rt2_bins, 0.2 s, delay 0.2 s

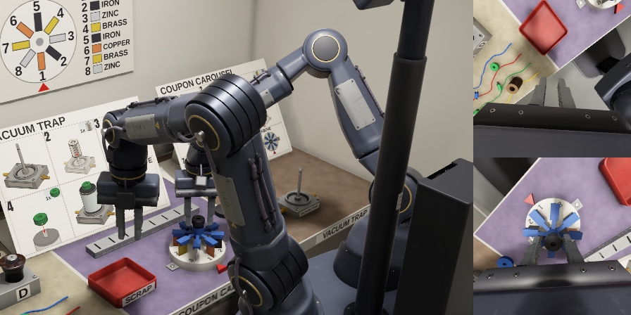R 415 43 99, 0 0 -100, 58 81 0, 39. L 346 286 202, 0 0 -100, -71 -71 0, 20. Base. Camera -566 938 930, 62 -64 -45, -70 -71 5

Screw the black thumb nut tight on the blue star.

0 128 128 128 128 128 210 164 128 128 128 128 128 128 209 128 128 128
